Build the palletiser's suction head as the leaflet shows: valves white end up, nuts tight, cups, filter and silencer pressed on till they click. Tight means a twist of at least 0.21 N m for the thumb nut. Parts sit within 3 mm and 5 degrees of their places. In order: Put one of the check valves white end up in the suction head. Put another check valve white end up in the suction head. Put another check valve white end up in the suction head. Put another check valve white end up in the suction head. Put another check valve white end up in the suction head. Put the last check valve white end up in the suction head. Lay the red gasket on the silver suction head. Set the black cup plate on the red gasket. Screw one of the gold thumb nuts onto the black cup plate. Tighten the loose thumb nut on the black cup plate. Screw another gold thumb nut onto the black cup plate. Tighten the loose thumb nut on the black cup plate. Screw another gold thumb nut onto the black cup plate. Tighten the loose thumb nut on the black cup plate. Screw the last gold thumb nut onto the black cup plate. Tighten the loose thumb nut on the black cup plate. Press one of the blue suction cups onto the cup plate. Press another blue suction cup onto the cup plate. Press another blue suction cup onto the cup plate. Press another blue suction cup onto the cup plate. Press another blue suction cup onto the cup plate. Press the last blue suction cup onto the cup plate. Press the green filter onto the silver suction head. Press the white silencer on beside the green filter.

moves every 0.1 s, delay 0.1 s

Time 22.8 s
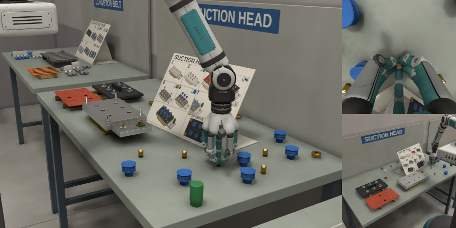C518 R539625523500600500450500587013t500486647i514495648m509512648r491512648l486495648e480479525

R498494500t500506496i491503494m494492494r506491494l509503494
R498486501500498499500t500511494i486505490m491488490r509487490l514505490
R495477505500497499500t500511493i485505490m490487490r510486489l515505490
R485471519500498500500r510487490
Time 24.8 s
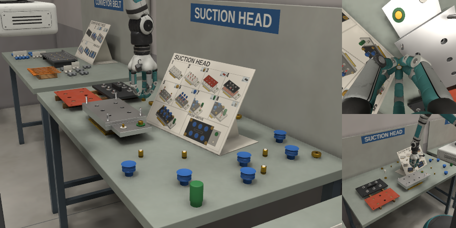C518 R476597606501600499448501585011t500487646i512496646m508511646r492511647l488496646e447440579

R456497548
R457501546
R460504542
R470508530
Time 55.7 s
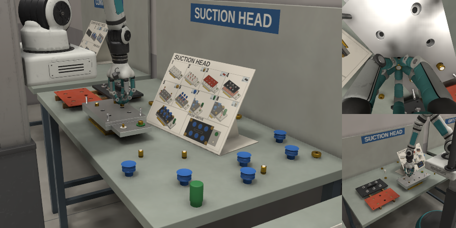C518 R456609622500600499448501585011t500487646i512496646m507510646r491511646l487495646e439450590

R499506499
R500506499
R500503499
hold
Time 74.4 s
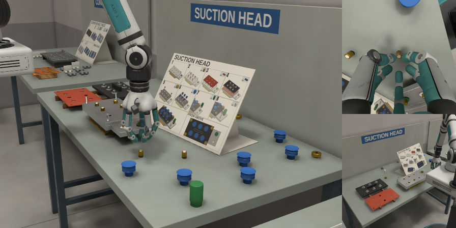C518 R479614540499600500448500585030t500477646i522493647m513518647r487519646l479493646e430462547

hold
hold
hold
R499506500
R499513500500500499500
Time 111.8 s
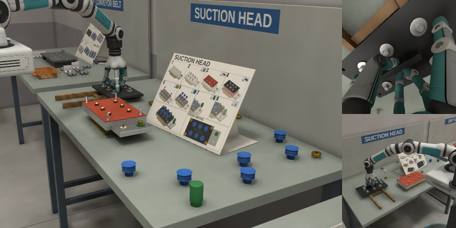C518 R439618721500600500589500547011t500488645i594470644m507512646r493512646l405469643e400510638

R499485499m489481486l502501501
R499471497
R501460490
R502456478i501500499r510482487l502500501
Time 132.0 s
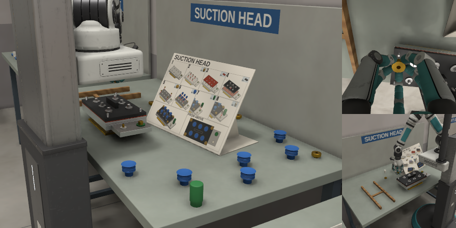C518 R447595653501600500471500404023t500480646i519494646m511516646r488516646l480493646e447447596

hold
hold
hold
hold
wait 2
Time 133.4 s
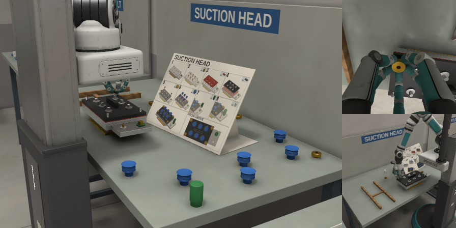C518 R447605652501600503471503404023t500480646i519494646m511516646r488516646l480493646e447452603

R500503499
hold
hold
R500499500500519500500i483505491m493485491r509487492l516503492
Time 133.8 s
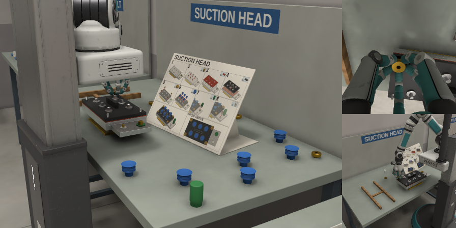C518 R447607652501600503471503404023t500480646i519494646m511516646r488516646l480493646e447453604

R500499500500539500500t500511494i485505492m494486492r508488493l514503493
R500499500500546500500t500510495m494487493r507489494
R500499500501548500500i486506492m494488493l513502494
R500499500501548500500i487505493m494489494r506489494
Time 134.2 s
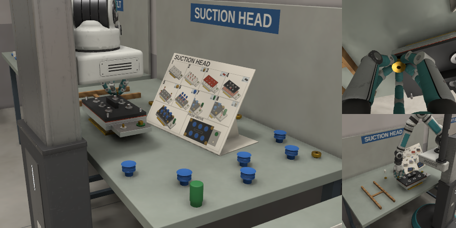C518 R447607653502600501425503434024t500480646i519493646m512515646r489516646l480493646e446453604

R500499500500549500500t500509496l512502495
R500499500500550500500r505490494l511502495
R501500500500551500500i488505493m495490494
R501500500500552500500
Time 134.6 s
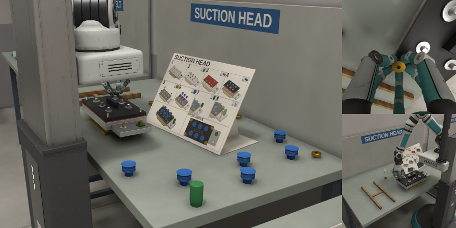C518 R447607653503600500400503504024t500479646i519493647m512515646r489516646l480493646e446454605

R501499500500553500500r505490495
R501500500500555500500m494490494r504490495l511501495
R501500500500555500500
R501499500500555500500
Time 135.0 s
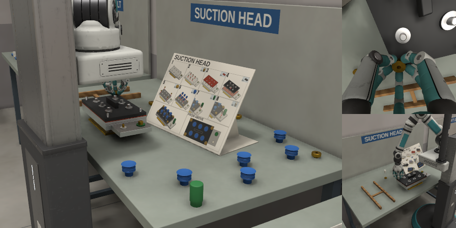C518 R447607653502600497435503576024t500479646i519493646m513515646r489516646l480493646e447454605

R501500500500555500500
R501500499500555500500
R501500499500555500500
R501500499500555500500
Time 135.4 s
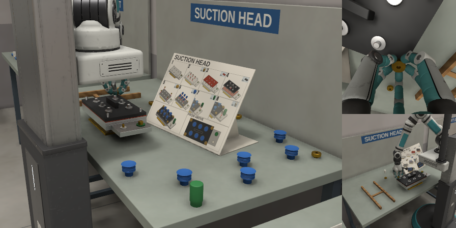C518 R447607653499600497523503597024t500479646i519493646m512515646r488516646l480492646e448455606

R501500499501555500500
R501500499501554500500
R501500499500552501500i488506494m495491495l511503495
R501500499500552501500
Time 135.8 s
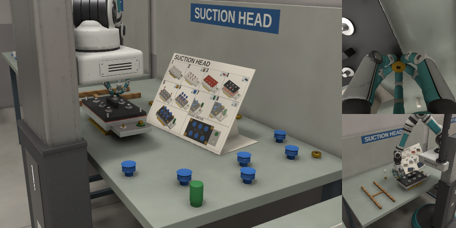C518 R447607653497600499582503557024t500479646i519493646m512515646r488515646l480492646e448454605

R501500499500552500500
R500500499500552500500
R500500499501551500500
R500500499501550500500
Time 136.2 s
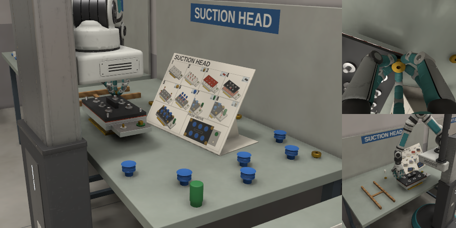C518 R447607653497600501598503481024t500479646i519494646m512515646r488516646l480493646e449454605

R500500499500548500500
R500500499500547500500
R500500499500547500500
R500500499500546500500
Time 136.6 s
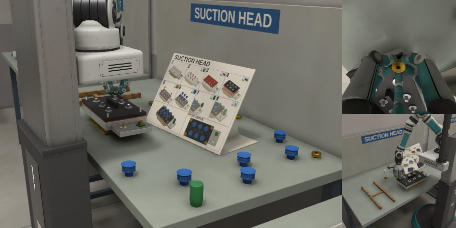C518 R447607653498600503552503415024t500479646i519494646m512516646r488516646l480493646e448453604

R500500499500534500500
R500500499500515500500
hold
hold
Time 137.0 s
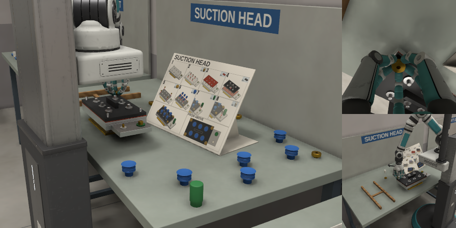C518 R447607653499600503524503403024t500479646i519494646m512516646r488516646l480493646e448453604

R500500500500498499500t500507496i492503496m497493497r504494497l508502496
R500500500500497499500t500502499i498501499m499498499r501498499l503501499
R501500499500497500500t500499500i500499500m500500499r499500500l499500500
R501500499500494500500i501499500m501500500
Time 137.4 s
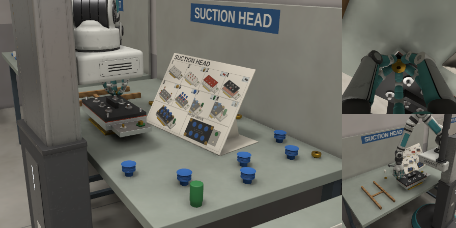C518 R447607653500600503526503403026t500479646i520494647m512517646r487517646l479493646e447453604

R501500499500478500500t500499500m501500500r500500499l499499500
R500500500500461500500t500499500i501500500m501500500r500501500
R500500499500454500500t500496500i503499500m502502500r499503500l497499500
R500499499500453500500t500496500i504499500m502503500r499504500l496499500
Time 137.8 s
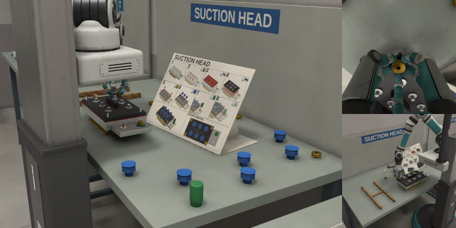C518 R447607653499600502562503422029t500477647i521493647m513517646r485518647l478492647e448453605

R500499499500452500500l497499500
R500499499500451500500i503499500m502502500
R500499500500450500500m501502500l499500500
R500499500500449500500
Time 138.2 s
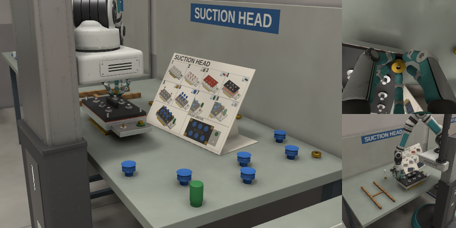C518 R447607653498600501599503485036t500474647i525492647m515520646r484521646l475491647e448454605

R500499499500448500500
R500499499501448500500
R500499499501448500500
R500499499500447499500
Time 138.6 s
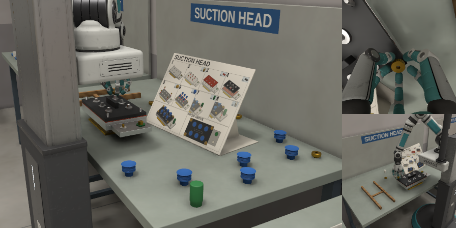C518 R447607653498600499580502560037t500474647i525492647m515521646r484521647l474491647e448454605

R499499499500446499500
R499499498500446500500
R500499498500446500500
R500499499501447500500
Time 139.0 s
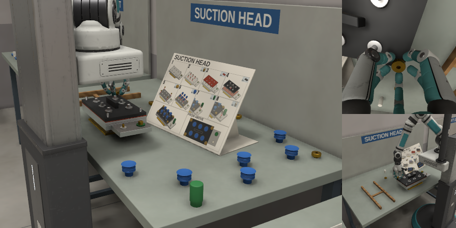C518 R447607653499600498510502599037t500474647i525492647m515521646r484521647l474491647e447454605

R500499499501448500500
R500499498500448500500
R500499499500447500500
R500499499500447500500
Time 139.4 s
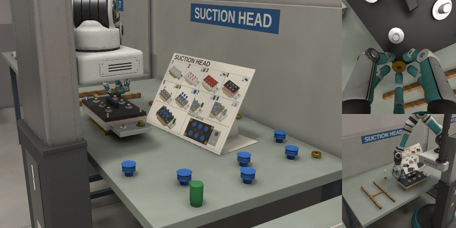C518 R447607653500600499435501576037t500474647i525492647m515521646r484521647l474491647e447454605

R500499499501449500500
R500499499501450500500
R500499499500450500500
R500499499500449500500
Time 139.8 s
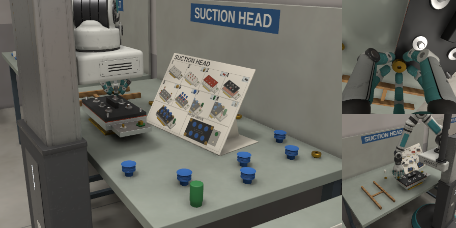C518 R447607653501600500400501508037t500474647i525492647m515521646r484521647l474491647e447454605

R501499499500449500500
R501499499500450500500
R500499499500450501500
R500499499500450501500
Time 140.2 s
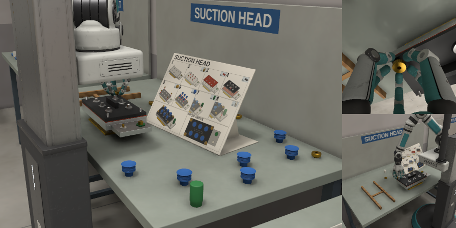C518 R447607653500600500430500428037t500474647i525492647m515521646r484521647l474491647e447454605

R500499499500450500500
R500499499500462500500
R500499499500482500500
hold
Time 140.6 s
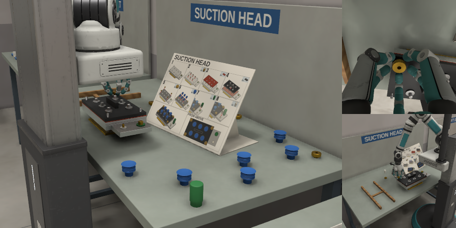C518 R447607653500600500476500403037t500474647i525492647m515521646r484521647l474491647e447454605

hold
R500499499501501500500t500502500i498500500m500499501r501499500l502501500
R500499499501502500500t500505500i495501500m498497501r503496500l505502500
R500499499500503500500t500505500m498496500
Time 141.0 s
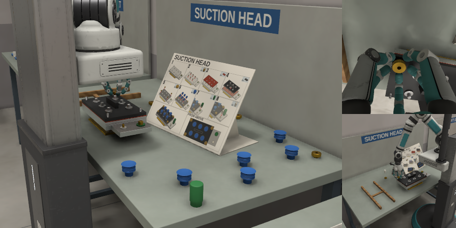C518 R447607653500600500477500403036t500475647i525492647m515521647r485521647l475491647e447454605

R500499499500503500500t500505500i495502500m497495500r503496500l505502500
R500499499500503500500t500505500i495502500m497495500r503496500l505502500
R500499499500506500500t500505500i495502500m499500500r500500499l505502500
R500499499500523500500t500502499i498501499m497497498r502497498l503501498
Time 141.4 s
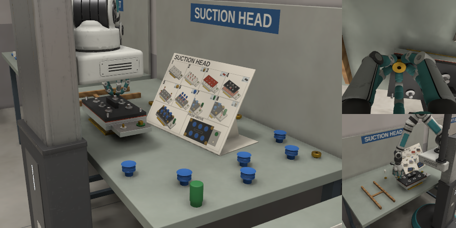C518 R447607653500600500472500404027t500480647i520493647m514518648r487518648l479493648e447454605

R500500499500541500500t500504497i493503496m494493496r505493496l507502496
R500500498500549500500t500507495i489504493m491489493r507488494l512503493
R500499499500550500500t500509495i488505493m490488492r508488493l513504493
R500499499500550500500t500508496m491489493r507489494
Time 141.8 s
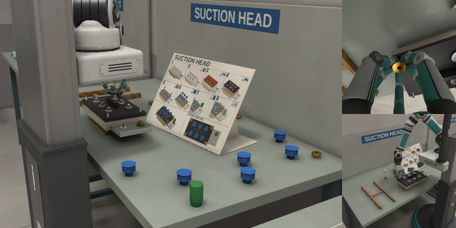C518 R447607653500600500422500438025t500481646i518493647m513517647r488517646l481493647e447454605

R500499499500550500500l512504494
R500499499501550500500
R500499500501550500500
R500499500500550500500
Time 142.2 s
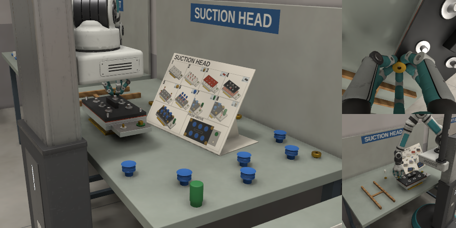C518 R447607653500600500400500510025t500481646i518493646m513517647r488517646l481494646e447454605

R500499500500551500500
R500499500500551500500
R500498500500550500500
R500499500500550500500
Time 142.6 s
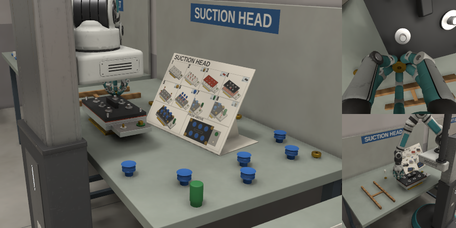C518 R447607653500600500436500577025t500481646i519493647m513516647r488517646l481494646e447454605

R500499500500550500500i489507493r505489494l511504494
R500498500501550500500
R500499500501550500500
R501499500500550500500
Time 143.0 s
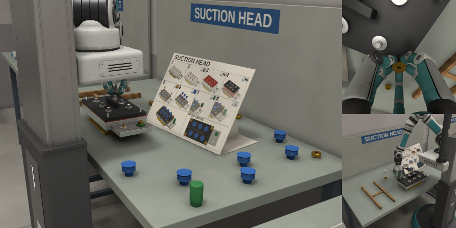C518 R447607653500600500516500599025t500481646i519493646m513516647r488517646l481493646e447454605

R501498500500551500500
R501499500500551500500
R501499500501550500500
R501498500501550500500
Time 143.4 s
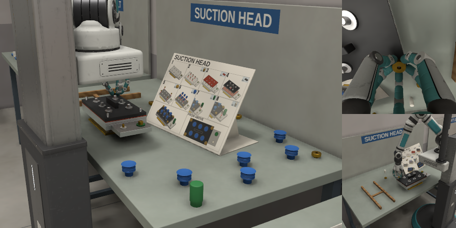C518 R447607653500600500581500559024t500480646i519493646m513516647r488516646l481493646e447454605

R501499500500550500500
R501499500500550500500
R501498499500550500500
R501499499501550500500
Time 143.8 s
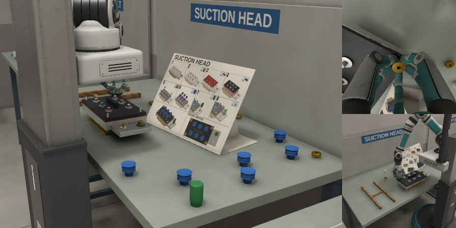C518 R447607653500600500600500496025t500480646i518493646m512516647r487516646l481493647e447454605

R501499499501551500500
R501498499500551500500m492490494r507491495l512505494
R501499499500550500500
R501499499500550500500
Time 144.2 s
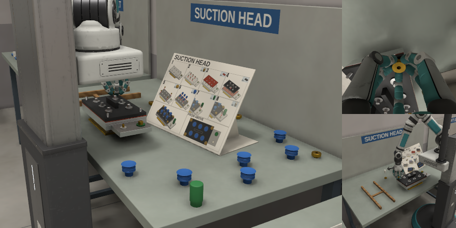C518 R447607653500600500569500427025t500481646i518493646m512516647r487517646l481493647e447454605

R501498499500545500500
R500499499500527500500
hold
hold
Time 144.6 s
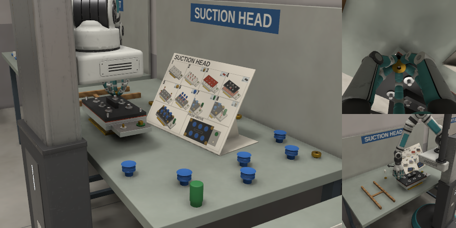C518 R447607653500600500522500403025t500481646i518494646m512517647r488517646l481493647e447454605

Ri490506495m493490494l511505494
R500498499500499500500t500504498i495503497m496495497r503495497l505502497
R501498499500498500500t500499500i499500500m499500500r500500501l500500501
R501499499501497500500i501500500m500501500r500501500l499500500
R500499499501494500500t500499500r500501500
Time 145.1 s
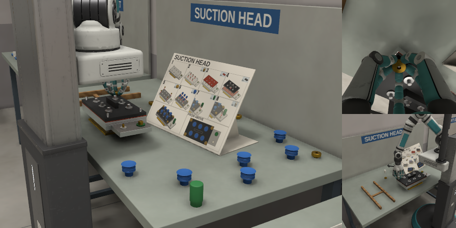C518 R447607653500600500524500403026t500480646i519493646m513517647r487518647l480493647e447454605

R500499499500477500500i501500499m501500499l500500499
R500499499500459500500t500499499i502499499m501501499r500501499l499500499
R500499499500451500500t500495500i505498500m504504500r497504499l495499499
R500499498500450500500t500494500m503504500r497505499
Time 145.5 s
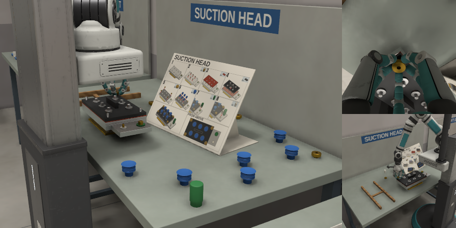C518 R447607653500600500556500417029t500478646i520493646m513518646r486519647l479492647e447454605

R500499498500450500500r498503500
R500499499501449500500t500498500r500501500
R500499499501449500500i501500500
R500499499500450500500r500499500
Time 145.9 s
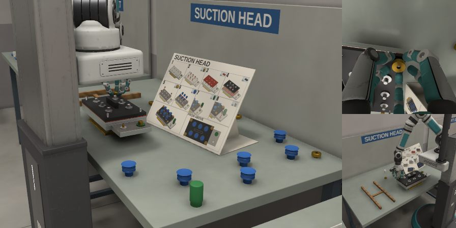C518 R447607653500600500598500480039t500473646i525492646m516522646r484523646l474491646e447454605

R500499499500450500500
R500500499500450500500
R500499499500450500500
R500499499500450500500
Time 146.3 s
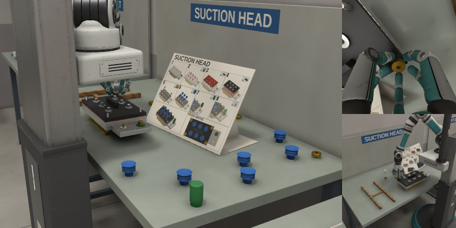C518 R447607653500600500584500554039t500473646i525492646m516522646r484522646l474491646e447454605

R500499499500450500500
R501499499500449500500
R500499499500449500500
R500499499500450500500
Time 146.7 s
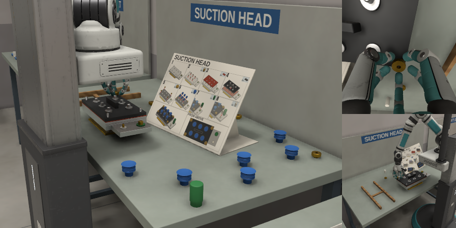C518 R447607653500600500522500597039t500473646i525492646m516522646r484522646l474491646e447454605

R500499499501450500500
R500499499501450500500
R500499499500450500500
R500499499500450500500
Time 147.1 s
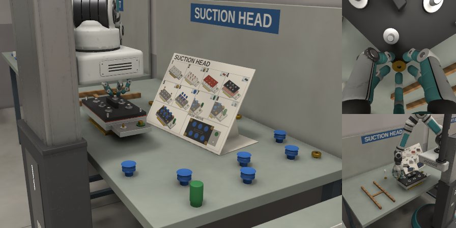C518 R447607653500600500448499585039t500473646i525492646m516522646r484522646l474491646e447454605

R500500499500450500500
R500500499500449499500
R500499499500449499500
R500499498500450500500
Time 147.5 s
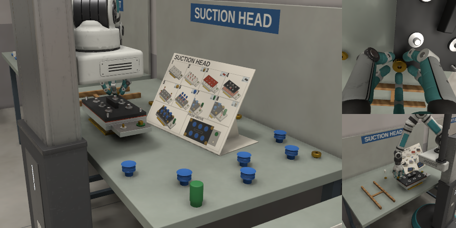C518 R447607653500600500403500525039t500473646i525492646m516522646r484522646l474491646e447454605

R500499499500450500500
R500499499501450500500
R500499499500450500500
R500499499500450500500
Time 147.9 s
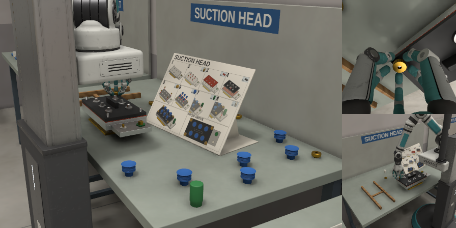C518 R447607653500600500413500450039t500473646i525492646m516522646r484522646l474491646e447454605

R500499499500449500500
R500499498500454500500
R500499499500474500500
R500499499500492500500
